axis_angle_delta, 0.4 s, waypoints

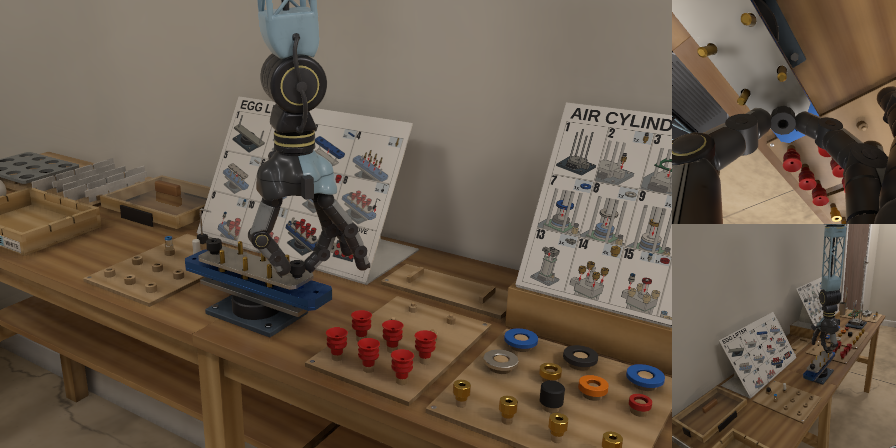R 603 -91 900, 0 0 -100, 80 -61 0, 20, tips 0 -24 175, 30 94 176, 0 20 177, -30 96 176. Base. Camera -279 -722 1381, 79 50 -36, 53 -85 -1

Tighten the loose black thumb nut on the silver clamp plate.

position: 0.0 0.0 0.0; rotation: -0.08 0.05 1.00 0.2; gripper: 2.7; thumb: 0.0 -0.4 0.0; index: 0.0 0.1 0.0; middle: 0.0 0.4 0.0; ring: 0.0 0.0 0.0
base: 0.0 0.0 0.0
